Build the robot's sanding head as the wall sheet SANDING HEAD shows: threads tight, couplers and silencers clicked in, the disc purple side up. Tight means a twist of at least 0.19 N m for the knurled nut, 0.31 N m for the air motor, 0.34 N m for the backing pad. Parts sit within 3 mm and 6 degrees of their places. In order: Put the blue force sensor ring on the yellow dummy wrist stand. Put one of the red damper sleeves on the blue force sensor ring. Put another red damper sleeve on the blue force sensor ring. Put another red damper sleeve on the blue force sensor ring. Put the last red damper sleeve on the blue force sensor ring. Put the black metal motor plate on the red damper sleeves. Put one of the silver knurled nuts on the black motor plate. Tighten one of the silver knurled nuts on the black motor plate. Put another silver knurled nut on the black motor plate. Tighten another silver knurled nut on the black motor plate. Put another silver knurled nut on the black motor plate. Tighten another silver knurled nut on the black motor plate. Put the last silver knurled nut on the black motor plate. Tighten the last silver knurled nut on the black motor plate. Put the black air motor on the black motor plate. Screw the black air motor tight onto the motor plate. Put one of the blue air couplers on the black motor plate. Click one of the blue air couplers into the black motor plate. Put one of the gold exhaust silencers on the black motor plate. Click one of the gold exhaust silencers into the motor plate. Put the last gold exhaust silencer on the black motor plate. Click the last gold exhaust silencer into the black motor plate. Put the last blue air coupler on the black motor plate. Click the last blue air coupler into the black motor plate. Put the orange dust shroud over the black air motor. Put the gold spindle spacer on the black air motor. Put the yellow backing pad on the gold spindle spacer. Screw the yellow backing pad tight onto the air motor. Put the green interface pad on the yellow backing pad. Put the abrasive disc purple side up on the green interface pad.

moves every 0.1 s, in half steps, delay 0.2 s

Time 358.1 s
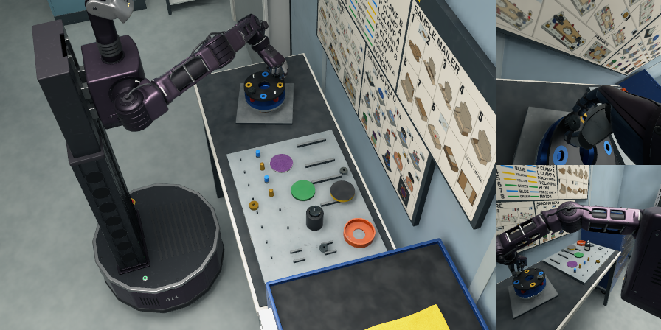C552 R503866638500600500581500441035t512515604i520562605m505562605r491535551l482533546e459799593

R500498500500440500500r500500502l500500501e543486441
R498498500500422500500l500500501e555498420
R498498502500414500500l501500501e556516410
R498498502502412500500r500499501l501500501e550522410
R500498502502412500500l500500501e539514419
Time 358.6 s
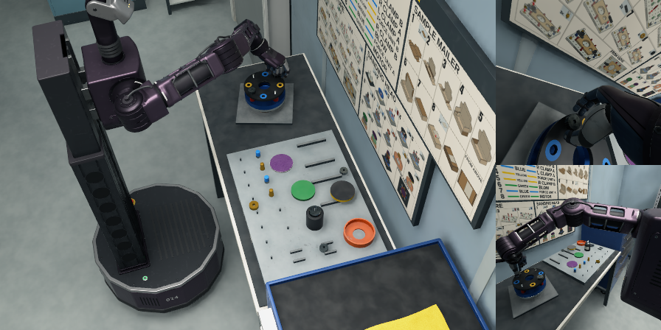C552 R503866638500600500599500484034t513516604i520562605m505562605r491535554l482533548e469798578

R498500500500410500500l500500501
R498500500500410500500r500500501l500500501
R498502500500410500500
R498500502502414502500
R498500502502416502500
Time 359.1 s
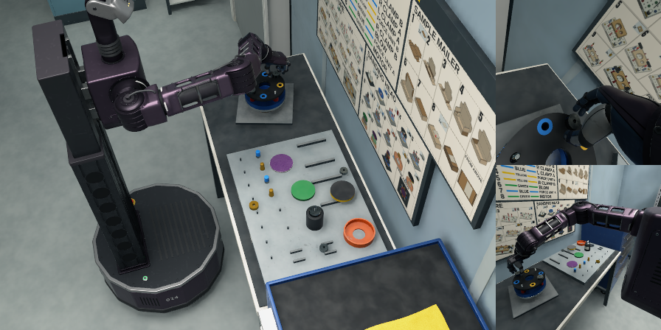C552 R503866639500600499582501558034t513516604i520562605m505562605r492534555l482533550e476799561

R498500502502430500500
R500498502502446500500
R498500502500470500500
R500500500500488500500
R498500500
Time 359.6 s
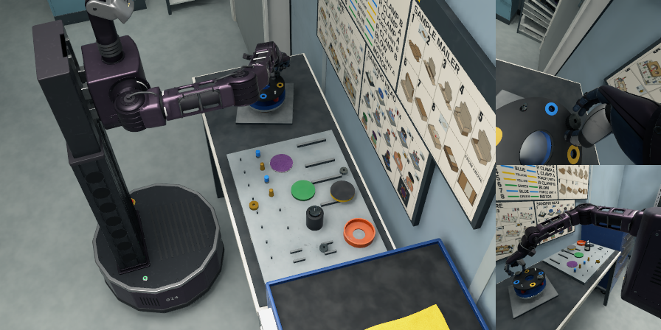C552 R503866639500600500534500594034t513516604i520562605m505562605r492534556l482533550e477803556

hold
hold
Rt500505500i500496500m500496500
hold
Rt500505500i500496500m500496500
Rt500504500i500496500m500496500
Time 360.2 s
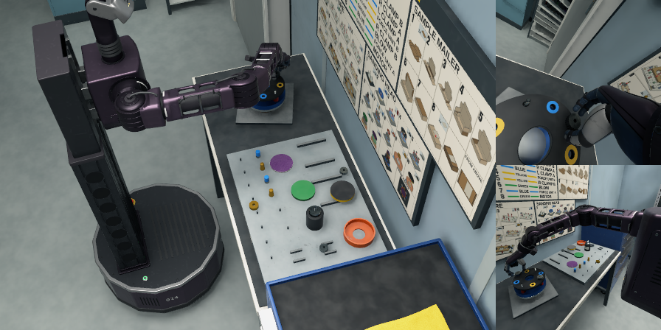C552 R503866639500600500532500595030t513518604i520560605m505560605r492534556l482533550e477804556

Rt500504500m500496500
Rt500499500i500496500m500496500
Ri500496500m500496500
Ri500501500m500496500
R498500500500506500500t500507499i500499500m500499500r500500499
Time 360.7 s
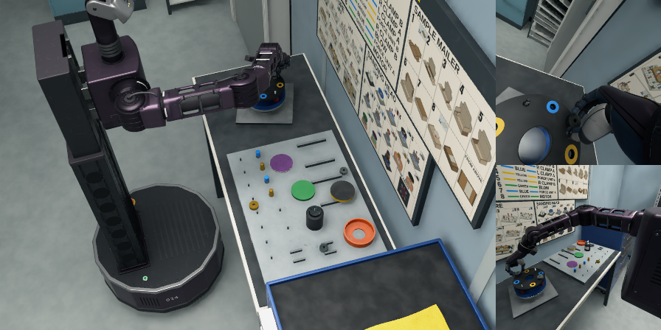C552 R503866639500600500532500595022t513521605i520555605m505555605r492534556l482533550e477804556

R498500500500520500500t501514497i499495499m500496498r500500497l500500498
R498500500500538500500t501514497l501500498
R498500502498558500500i499495498m500494497
R498500502498570500500t502513497i499493498m499493497r500500498l501500498
R498498502500578500500r500500498
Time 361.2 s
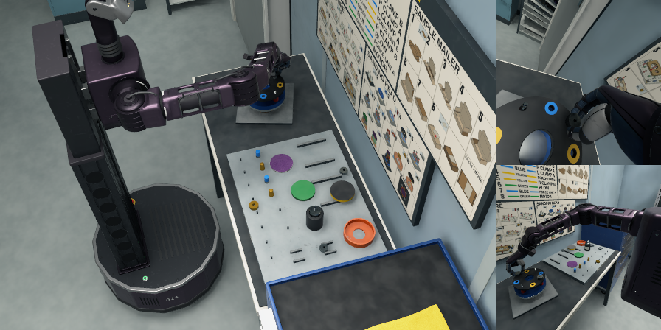C552 R503866639499600500549500587019t512523604i520555605m505554605r492534553l482533548e477799558

R498498500502578498500t503515495i499493498m500493497r500500498l500500498
R500498500500576498500t503517495i499492498m500492497r500500498l500500498
R500498500500578500500t503518494r500500498
R500498502500578500500r500500498l500500498e482522549
R498498500500578500500r500501498l500501498e484548545
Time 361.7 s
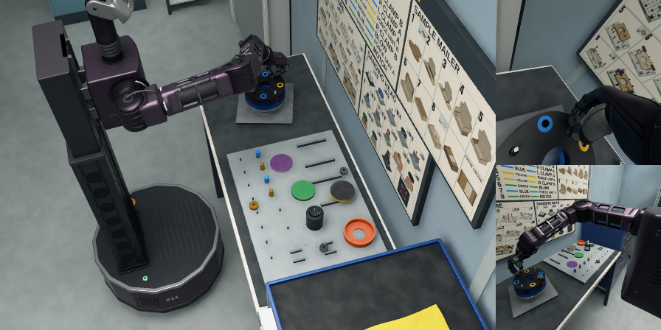C552 R503866639500600500592500539018t512523604i520554605m505553605r492534550l482533545e474798568

R498500500498578500500e477538554
R498502498498576502500
R498502498498576500500
R500500498498572500500r500501499l500501499e439466585
R500498498500558500500t502517495m500494498e444476574
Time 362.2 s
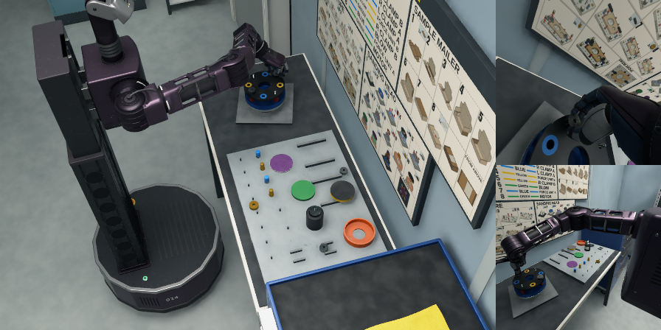C552 R503867638499600500596501474018t512522604i520553605m505552604r492535548l482534543e467801583

R500498500500538500500t503519495e458492547
R500498500500518500500
hold
Rt504519494
hold
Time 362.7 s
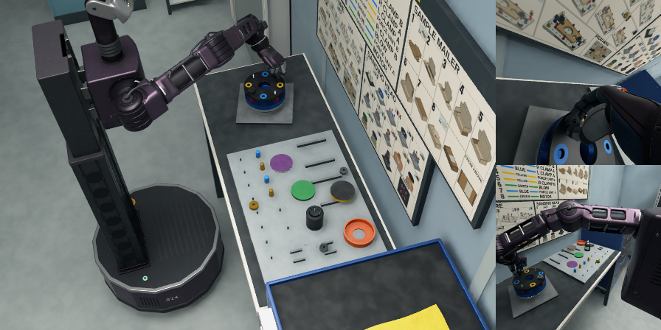C552 R502866638500600500580501441018t512522605i520553605m505553605r492536547l482535542e458799594

Rt503515496i499494498m500494498
Rt501506499i500498499m500498499
Rt500499500i500501500m500501500
Rt500497500i500503500m500503500
Rt500496500i500505500m500505500
Rt501494499i500508500m500509500r500498502l500500502
Rm500507500r500499505l500499502
Rt501498500l500498505
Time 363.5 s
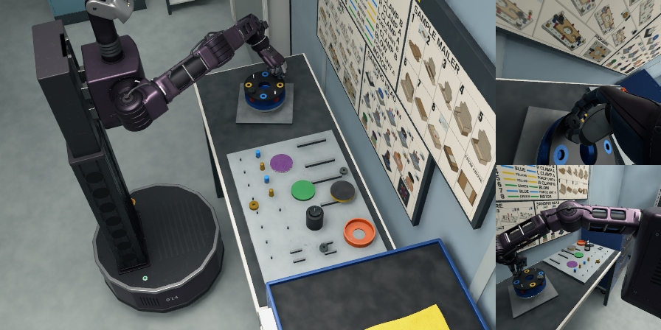C552 R503866638500600500581500441029t512517605i520559605m506559605r492535548l482535543e458799594

R498500500500498500500t501501500r500500503l500499503
R498500498500484500500r500500502e513492483
R498500498500466500500r500500502l500500501e529486464
R498498500500442500500l500500501e545488441
R498498502500424500500r500500502l500500501e555498422
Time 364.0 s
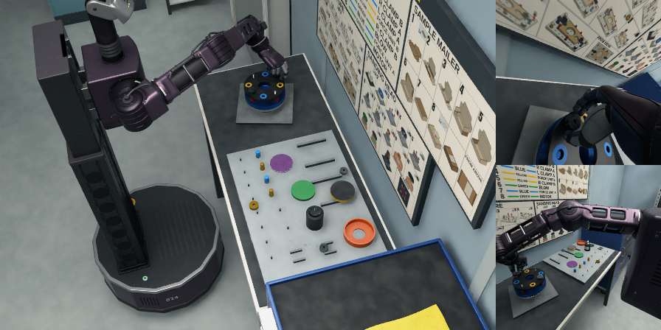C552 R503867638500600500585500447034t513516604i520563605m506563605r492534553l482533547e459798592

R498500502502414500500l501499502e558516410
R498498502502412500500e550522410
R498498502502410500500l500500501e539514417
R498498502500410500500l500500501
R498498502500412500500
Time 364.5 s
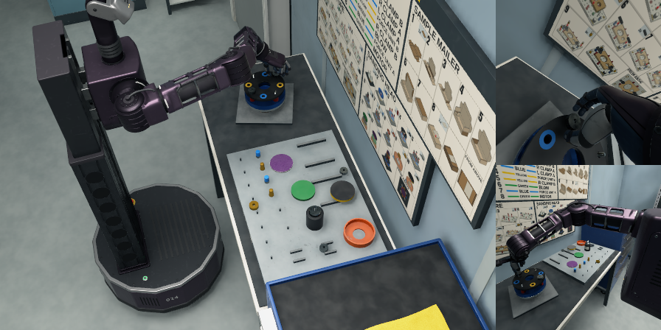C552 R503866639500600500598500520034t513516604i520563605m506563605r492534555l482533549e473800570

R498502500500412500500
R500500500502412502500
R498500500502414502500
R498498502502428500500
R498500502502446500500
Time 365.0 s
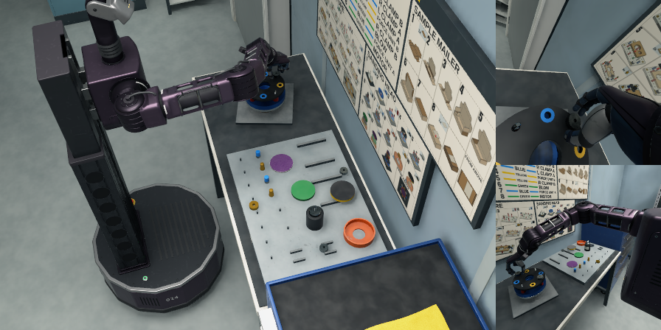C552 R503866639499600499556501583034t513516604i520563605m506563605r492534555l482532550e477800557

R498500502500468500500
R498500502500486500500
hold
hold
hold
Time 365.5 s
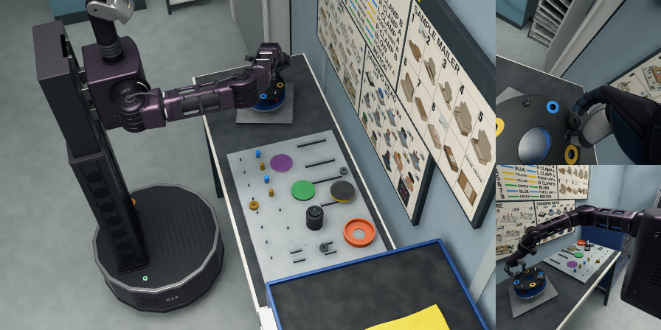C552 R503866639500600500532500595034t513516604i520563605m506563605r492534555l482532550e477804556

Rt500504500i500495500m500495500
R498500500
Rt500504500i500495500m500495500
Rt500503500i500495500m500495500
Rt500503500i500495500m500495500
Rt500503500i500495500m500495500
Rt500501500i499499500m500499500
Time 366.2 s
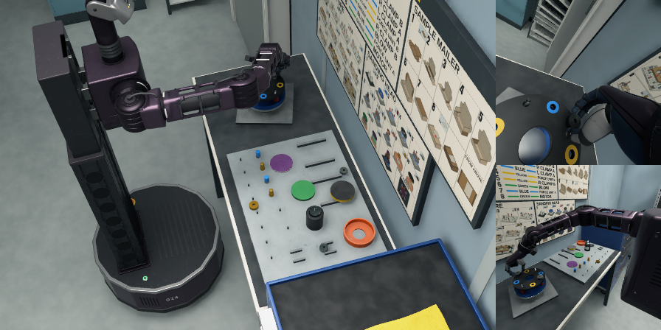C552 R503866639500600500532500595023t513520604i520555605m506556605r492534555l482532550e477804556

Rt500508498i499497498m500497498r500500499l500500499
Rt501515496i499494498m499494497r500500497l501500498
Rt501517495i499492498m499492497
R498498502500506500500i499492498l501500498
R500498502500518500500t502517495i498490497m500491497r500500498l500500498
R500498500500536500500r500500498l500500498
R498500500498556500500i499491497m500492497r500500498l500500498
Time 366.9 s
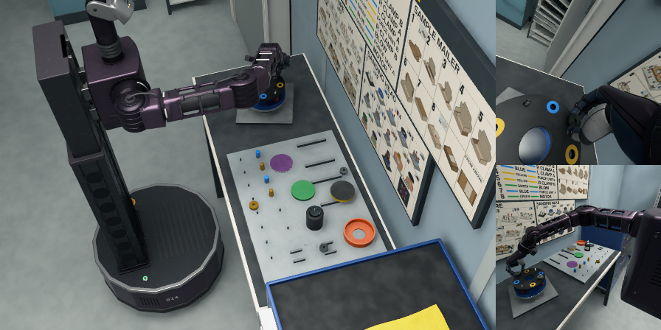C552 R503866639499600500535500594019t512522604i520554605m505554605r492534552l483532548e477803556

R498500500498570500500t502516496i499492498m500493498r500500498l500500498
R498498500500576498500t501512497i499494498m500495498r500500498
R500498500500578498500t502514496i499493498m500494497r500500498l500501498
R500500500500578500500t502513497r499501498
R500498500500578500500t502512497i499494498m499495498
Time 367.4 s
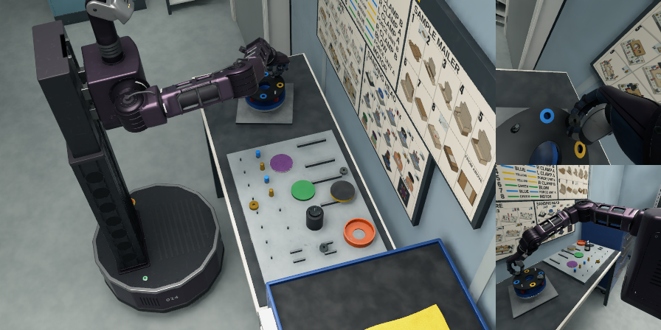C552 R503866639499600499573501568019t512522604i520554605m506553605r492534549l482533545e476798561

R498498500500576500500t502514496i498493498m499494498l500501499e484522547
R498498500500576498500t502517495r500501499e484544543
R498500498500576500500t502518494i498492497m500493497
R498500498500578500500l500501500
R498500498498576500500r500501500
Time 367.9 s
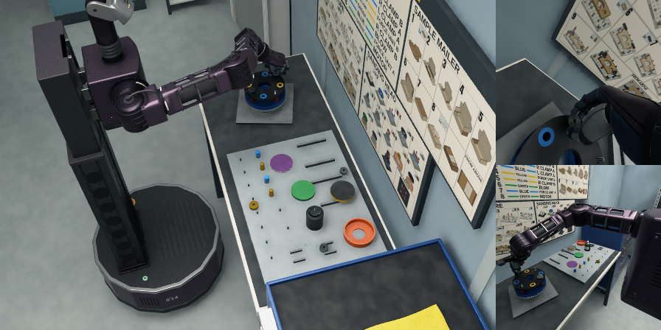C552 R503866639500600500600500508019t513522604i520553605m505553605r491535547l482534543e472802572

R500500498498570500500t502514497i499494499m500496499e441464587
R500498498500556500500t501512497e446476572
R500498500500538498500t501514497e458492549
R500498498500520498500t502516496m499495498
hold
